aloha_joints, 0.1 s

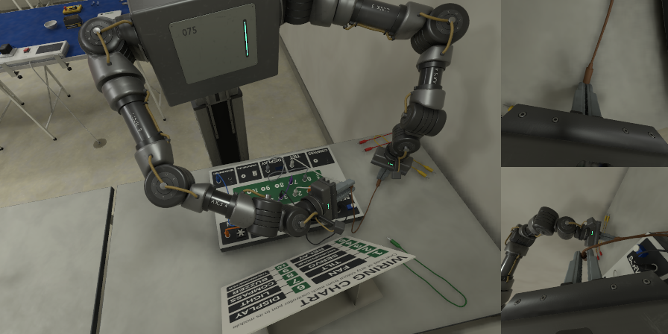R joints 60 -1 -82 59 -25 34 -72, 513 224 186, -20 97 -15, 48 -4 -88, 11. L joints 80 55 -119 94 -53 -8 -104, 454 443 15, 0 0 -100, -78 -63 0, 2. Torso joints 790. Base. Camera 774 -129 831, -55 15 -82, 36 93 -6
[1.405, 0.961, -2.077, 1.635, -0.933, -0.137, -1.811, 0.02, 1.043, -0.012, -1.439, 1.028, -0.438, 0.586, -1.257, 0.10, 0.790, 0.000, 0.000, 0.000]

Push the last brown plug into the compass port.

[1.420, 0.966, -2.073, 1.653, -0.949, -0.138, -1.805, 0.00, 1.061, 0.004, -1.463, 1.051, -0.445, 0.592, -1.286, 0.00, 0.790, 0.000, 0.000, 0.000]
